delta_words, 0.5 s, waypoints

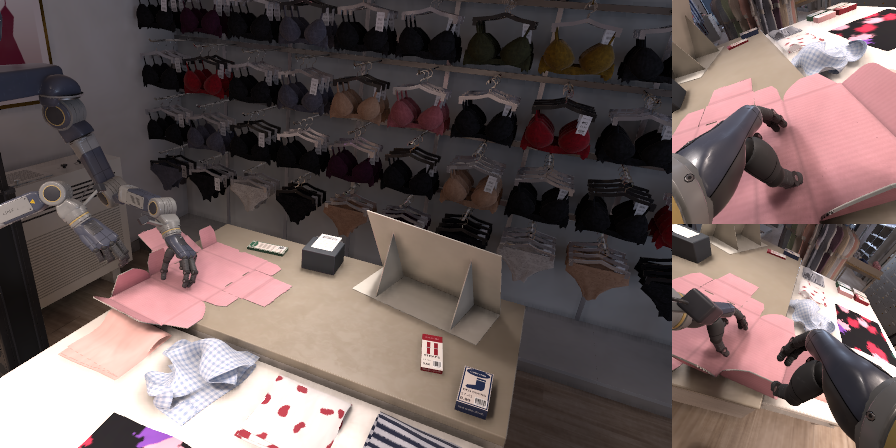R -580 696 1191, 15 96 23, 86 -2 -51, 32, tips 15 23 124, 24 71 125, 7 71 125, -10 40 66, -21 39 59. L -444 801 1266, -13 93 -36, -90 4 43, 77, tips 15 -1 124, 24 -93 126, 6 -94 125, -10 -40 66, -22 -39 60. Base. Camera 820, 3 41 91, 100 -7 0

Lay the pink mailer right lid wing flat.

R left 8 up 1 away 11 tipaway 2 open 14t500493500i500507500m500507500r500500500l500500500 L down 6 tipaway 0 close 15t496494500i500500500m500500501r500500500l500500500 B500500500
